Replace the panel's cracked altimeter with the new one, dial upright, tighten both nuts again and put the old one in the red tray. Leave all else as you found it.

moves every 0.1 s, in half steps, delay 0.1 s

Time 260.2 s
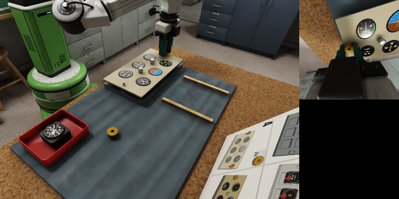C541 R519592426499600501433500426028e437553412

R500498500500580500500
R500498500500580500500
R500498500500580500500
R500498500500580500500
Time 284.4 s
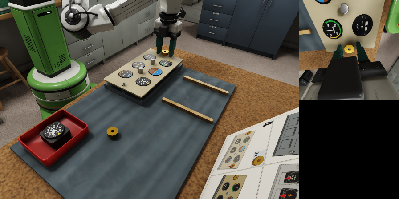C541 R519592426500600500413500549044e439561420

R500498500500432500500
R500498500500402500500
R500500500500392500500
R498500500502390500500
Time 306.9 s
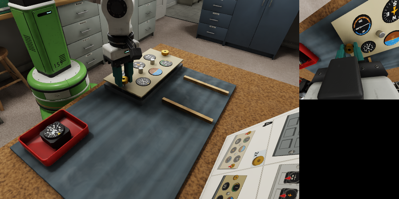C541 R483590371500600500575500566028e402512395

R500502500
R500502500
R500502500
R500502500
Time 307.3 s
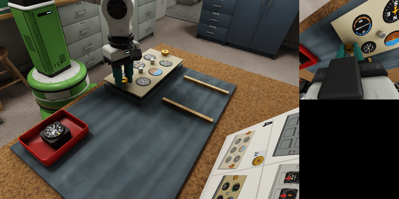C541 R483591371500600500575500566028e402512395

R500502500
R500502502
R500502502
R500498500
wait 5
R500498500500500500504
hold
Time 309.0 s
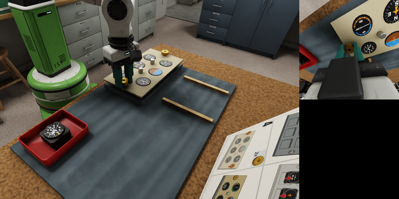C541 R483592371500600500575500566028e402512395

R500498500500526500500
R500498500500532500500
R500498500500532500500
R500498500500532500500
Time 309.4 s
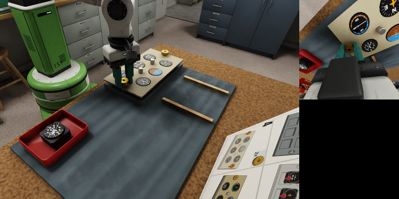C541 R483592371500600500585500553028e402514395

R500498500500530500500
R500498500500530500500
R500498500500532500500
R500498500500532500500
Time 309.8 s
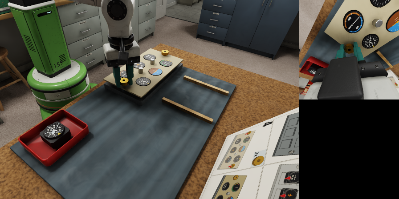C541 R483592371500600500595500532028e402516396

R500498500500530500500
R500498500500530500500
R500498500500532500500
R500498500500532500500
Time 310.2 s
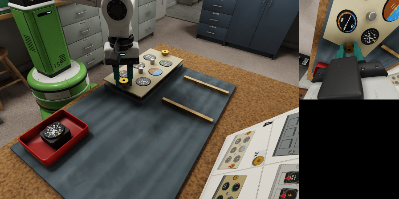C541 R483592371500600500600500509028e402519397

R500498500500530500500
R500498500500530500500
R500498500500530500500
R500498500500532500500
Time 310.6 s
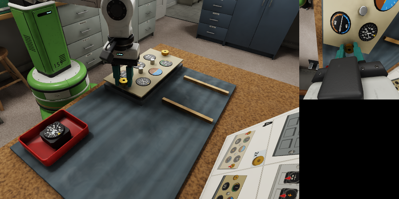C541 R483592371500600500599500486028e402521398

R500498500500526500500
R500498500500514500500
hold
hold
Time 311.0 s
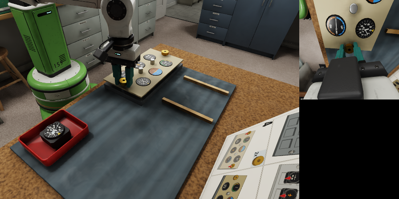C541 R483592371500600500595500468028e402523398

R500498500500512500500
R500498500500542500500
R500498500500568500500
R500498500500578500500
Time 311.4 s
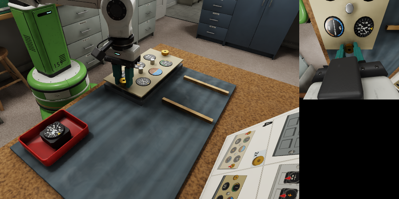C541 R483592371500600500590500455028e402525399

R500498500500578500500
R500498500500578500500
R500498500500578500500
R500498500500580500500
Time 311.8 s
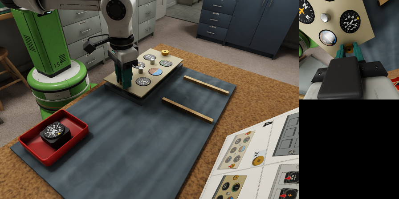C541 R482592371500600500550500414028e402531402

R500498500500580500500
R500498500500578500500
R500498500500578500500
R500498500500578500500
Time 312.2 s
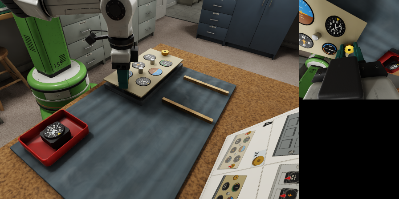C541 R482592371500600500494500400028e404539405

R500498500500578500500
R500498500500580500500
R500498500500580500500
R500498500500578500500
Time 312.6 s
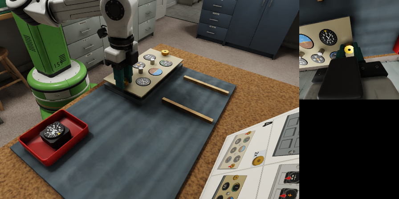C541 R482592371499600500440500420028e407546409

R500498500500578500500
R500498500500578500500
R500498500500578500500
R500498500500580500500
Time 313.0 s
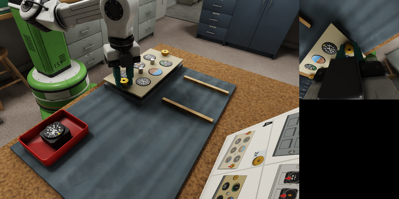C541 R483592371500600500406500467028e412553414

R500498500500580500500
R500498500500578500500
R500498500500578500500
R500498500500578500500
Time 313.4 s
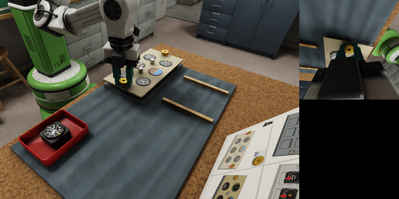C541 R483592371500600501403500525028e417560419

R500498500500578500500
R500498500500580500500
R500498500500580500500
R500498500500578500500
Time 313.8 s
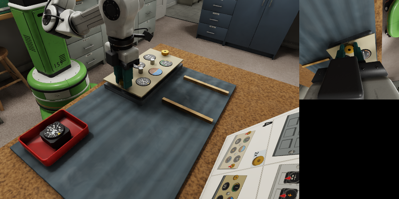C541 R483592371500600501434500575028e421563422

R500498500500576500500
R500498500500552500500
hold
R500498500500504500500
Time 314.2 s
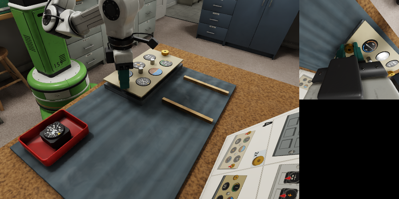C541 R483592371500600501478500598028e421563422

hold
hold
R500500500500500500516
hold
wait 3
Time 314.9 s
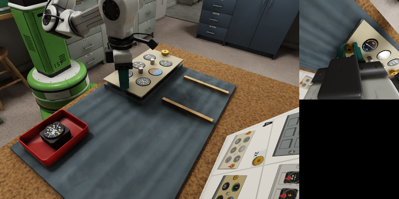C541 R483592371500600501480500598029e421563422

hold
hold
hold
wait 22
R500498500500516500500e487492492
